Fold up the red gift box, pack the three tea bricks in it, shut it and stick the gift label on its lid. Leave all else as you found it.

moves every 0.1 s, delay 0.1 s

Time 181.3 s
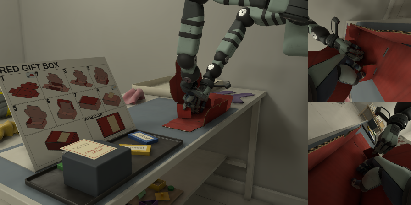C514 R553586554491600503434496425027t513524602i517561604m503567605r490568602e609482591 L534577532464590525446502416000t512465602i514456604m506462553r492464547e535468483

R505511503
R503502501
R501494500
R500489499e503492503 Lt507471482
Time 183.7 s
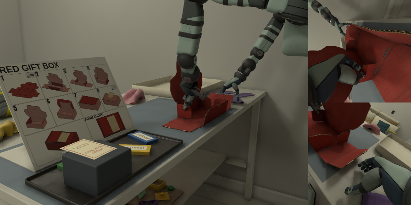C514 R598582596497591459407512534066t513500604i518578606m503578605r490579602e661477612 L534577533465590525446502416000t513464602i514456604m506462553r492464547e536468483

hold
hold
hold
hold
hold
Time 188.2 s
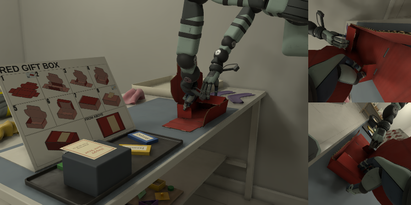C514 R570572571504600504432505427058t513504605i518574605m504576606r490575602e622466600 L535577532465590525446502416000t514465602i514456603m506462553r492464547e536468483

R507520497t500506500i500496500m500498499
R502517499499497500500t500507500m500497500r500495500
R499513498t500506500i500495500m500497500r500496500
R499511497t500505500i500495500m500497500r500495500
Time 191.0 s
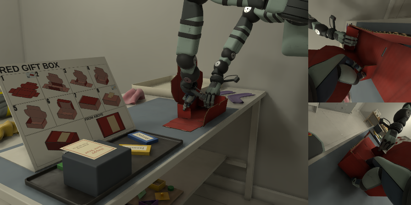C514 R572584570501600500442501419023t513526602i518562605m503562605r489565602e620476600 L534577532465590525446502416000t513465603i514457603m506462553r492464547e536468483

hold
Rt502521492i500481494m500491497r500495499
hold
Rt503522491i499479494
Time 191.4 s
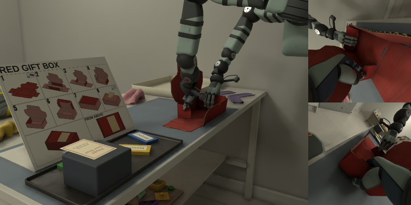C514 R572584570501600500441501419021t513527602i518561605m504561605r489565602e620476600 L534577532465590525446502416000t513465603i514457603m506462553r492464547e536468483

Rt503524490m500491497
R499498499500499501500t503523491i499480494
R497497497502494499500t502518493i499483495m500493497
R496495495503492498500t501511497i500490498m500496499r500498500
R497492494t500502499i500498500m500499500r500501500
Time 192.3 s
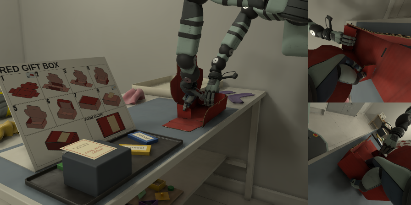C514 R571580568502600502448503414029t514521603i517564606m503563605r489565602e617472598 L534577532465590525446502416000t514466603i514457603m506462553r492464547e536468483

R503485504484499509500t501519495i500484497m500491498r500492500
R505487506478499513500t504534486i500478494m501488496r500491500e533528522 Lt506470482i507528479
R506489507474499516500t505537482i500477492m501488496e537540519
R505492507472498517500t504535482i499478492m501489496e534551512
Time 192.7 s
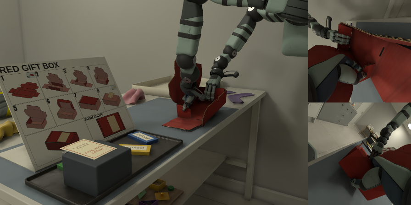C514 R571574569489597480450477416021t514525603i518558605m503558605r489558602e628477604 L534577532465590525446502416000t514467603i514458603m506462553r492464547e536468483

R504492506473497516500t503538480i499481493m500493497r500497500
R504492506478496513500t502537481i499483494m500495498
R505494504484496510500t502536480 Lt508469481i507527481
R503495502491497506500t502535481i500480493m500493497r501493498
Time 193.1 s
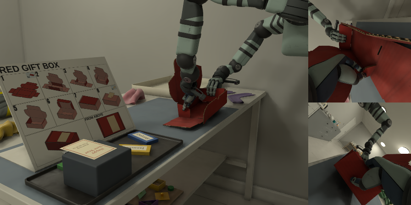C514 R572572571473581448461441429019t516525604i517557604m504555604r489555603e639496607 L534577533465590525446502416000t513466603i514458602m506462553r492464547e536468483

hold
Rt500536481r501496498
Rr500498499
hold
Rr500495498
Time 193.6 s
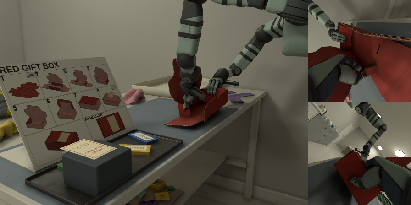C514 R573572572472578444464438431020t517524604i515558605m503556605r489554603e640500606 L535577533465590525445502416000t512466603i514458603m506462553r492464547e536468483

R501496497497502503500
R501500496501511501500
R501505495503515499500
R500508495504510498500t501536480i501482494r501494498
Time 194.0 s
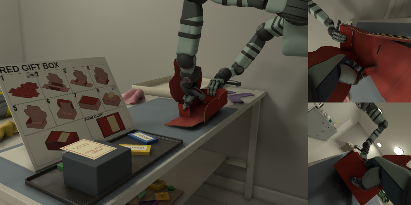C514 R573573572468581450456441433018t514524604i516555604m503555604r489555602e641498607 L535577533465590525445502416000t512466603i514458603m506462553r492464547e536468483

R499511495506503496500
R498512496509500493500
R497512495512500491500t505533482i501483494m500492498r501492497
R497512494515500489500t505530484m500491498
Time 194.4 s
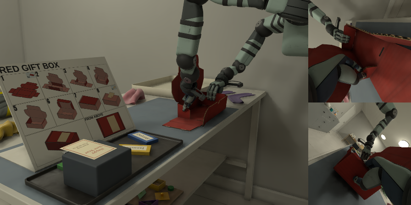C514 R573577571471587460449451430009t511531601i516553604m503554604r489554602e639493608 L534578532465590524446501416000t513467603i514458603m506462553r492464547e536469483

R497510494518500486500i500484494r500493498
R498508494521500484500t505528484m501492497r500494498
R498506495523500483500t505529483
R498506495524500482500t505530483i497486495m500493498
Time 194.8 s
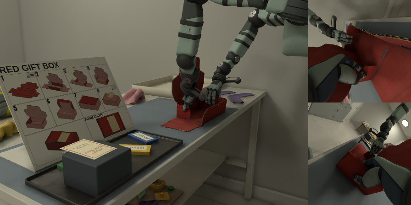C514 R572581570491599487442485420003t512534601i519549603m504550603r489551601e629482605 L534578532464590524446501416000t514466603i514457603m506462553r492464547e536469483

R499508495523500483500t506530482e461480473
R500509496520500485500e466487473
R500508497516500488500t506531482i500484492m501494497r500499500e472494476
R501508498511500492500
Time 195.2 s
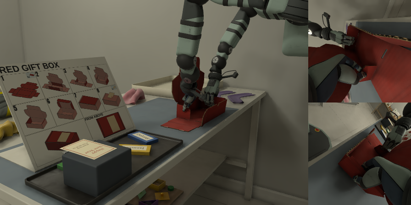C514 R572582570512598517443521421004t512531603i516547603m503548603r490548600e614470595 L534578532464590524446501416000t514466603i514457603m506462553r492464547e536469483

R501508500506500495500
hold
hold
R501506500501501499500
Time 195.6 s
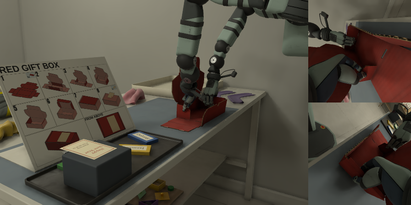C514 R572582569517596524444529422004t512530603i514546602m504548602r490548600e610469590 L534578532464590524446501416000t514466603i514457603m506462553r492464547e536469483

R501506499500502500500t504524489i502490496m500497499
R501506499498502501500t501509497i501497499m500499500
R502506499497501502500t501500500i499500500m500501500
R502505500496500503500t500500499i499501500r500501500
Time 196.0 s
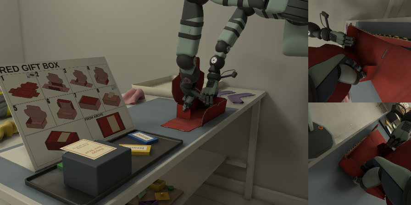C514 R571582569516596521442526423005t511528603i515545602m504547602r490548600e610469591 L534578532465590524446501416000t514466603i514457603m506462553r492464547e536469483

R502502501496500503500t500502499m500501500
R503500502495500504500t500503499i500501500m500501500
R503499501495500504500t500501499i499502500m500502500r500503500
Rt500498499i499505500m500504500r500505500
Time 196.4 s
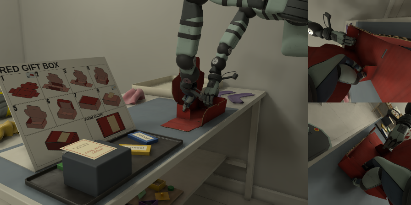C514 R571583569510598514441517421009t511526603i514548602m504549602r490549600e614471595 L534578532465590524446502416000t514466603i514457603m506462553r492464547e536469483

Ri499505501m500502500
R501500500500500500500t501498500
Ri499503501
R501500501
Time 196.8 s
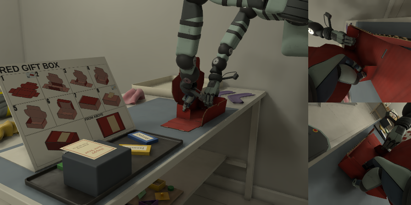C514 R572583569509599512441515421015t512524603i514552603m504553603r490554600e615472596 L534578532465590524446502416000t514466603i514457603m506462553r492464547e536469483

R501500501499500501500t500497501i501504501m500502501r500502501
R498499503493500505500i501504502m500503502r500503502
R496497506486500510500t501497501i503505502m500504502r500504502
R494496509483500513500i502505502m500503501r500503501
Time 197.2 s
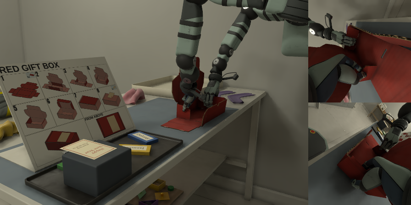C514 R571583569505600505440507420021t512522604i514556604m503556605r490556602e617473597 L534578532465590525446502416000t514466603i514457603m506462553r492464547e536469483

R494496510482500514500t501501501i503501501m500501500r500499500
R495497509485500512500t500504501i502496500r500499500
R497499506490500508500t500505500i501494500r500499500
R498500502t500501500i500494500
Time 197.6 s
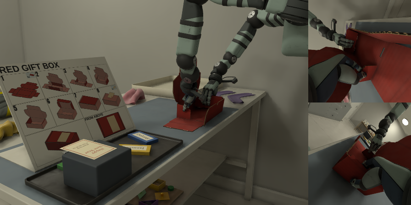C514 R568582573487598482442478422023t513522605i518556606m503558605r489559603e627483604 L534578532465590524446501416000t514466603i514457603m506462553r492464547e536469483

R498501499501501499500t500508498i500496499m500498500r500498499
R498502497507501495500t502523492i499489496m500494498r500496499
R498502496510500493500t504536483i499482492m500490497r500495499
R498502496510500492500t505535481i499482491m500491496r500495499
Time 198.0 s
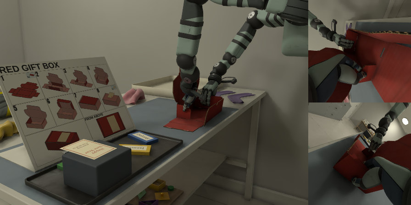C514 R567582573490599486441483421010t513530603i517551604m504554604r489556602e627483604 L534578532465590524446501416000t515466603i514457603m506462553r492464547e536469483

R498502497510500493500t504529484i500481491m500491497r501495499
R499501497508500495500t504527485r501495499
R499501498505500496500 Lt502476488i505522486
Rt505528483m501494498r500496499 L500501499t501491497i502508497
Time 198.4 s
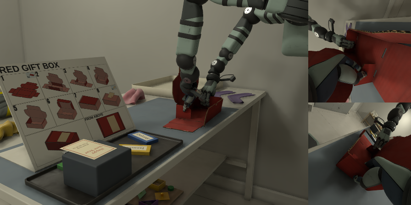C514 R567583572498600498440498420004t512533603i514548603m503551603r490553601e621478600 L534578532464590524446501416000t516466603i514457603m506462553r492464547e536469483

Rt506529483r500496499 L499499500t501500500i500499500
L499499500500500500500t501500500
Lt500500499
Lt500501499i500500499
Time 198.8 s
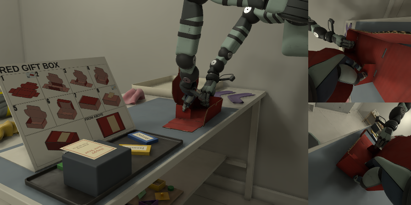C514 R567583572500600499440499420004t512533603i514548603m504551603r490552601e619477599 L534578532465590524446501416000t516468603i514454604m506462553r492464547e536468483

Lt500502500i499498500
Lt499508500i499492500m500501502r500501502
Lt498513501i499487501m500501503r500501504
Lt498510501i499489501m500501506r500502505
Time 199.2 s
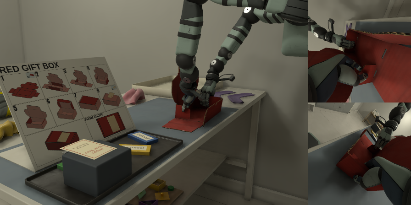C514 R567583572500600499440499420004t512533602i514548603m504551603r490552601e619477599 L534578532465590524446501416004t515473603i513450604m506463554r492465548e536468483

Lt498506501i499493501m500500504r500501505
Lm500500505r500501504
Li500498501m500500504r500500503
Rm500493497r500495498 L500496500t499501500m500500502
